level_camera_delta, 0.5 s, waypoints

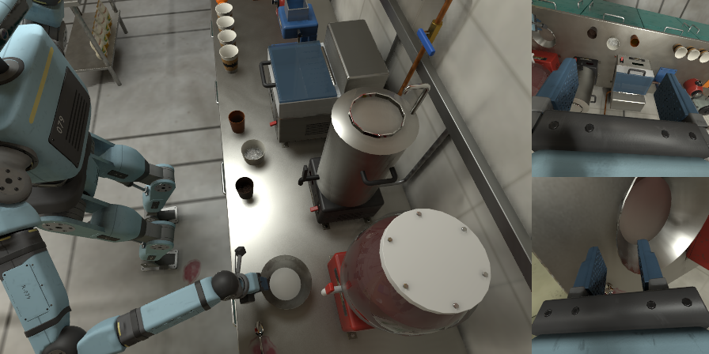R -43 1005 144, 48 87 11, 85 -49 19, 40. L -392 244 625, 0 100 0, -14 0 99, 94. Camera 1078, -2 88 47, 100 2 0

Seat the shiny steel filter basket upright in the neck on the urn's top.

R520538503500501500500 L501500500
